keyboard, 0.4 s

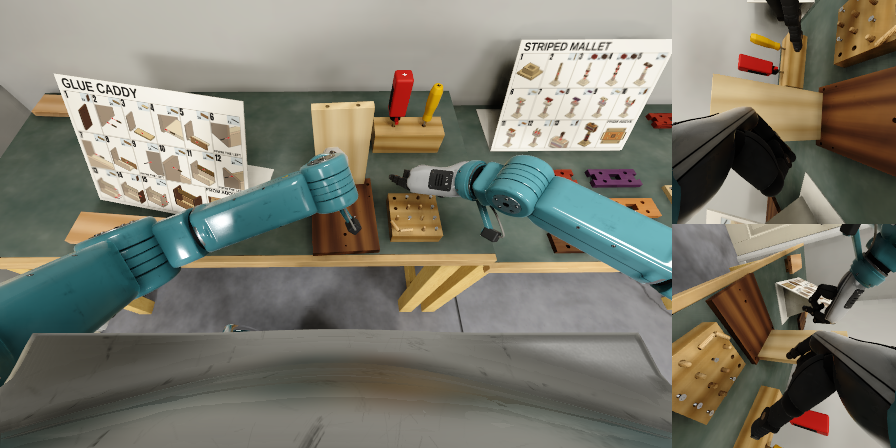R 179 506 375, 10 77 63, -99 0 16, 71, tips 15 -12 123, 15 105 124, 6 43 74. L -44 503 377, -48 84 25, -46 0 -89, 0, tips 21 -44 80, 18 -45 123, 6 -44 74. Base. Head 0 62. Camera 1459, 0 88 47, 100 0 0

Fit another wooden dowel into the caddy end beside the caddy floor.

R> f42 L> f41
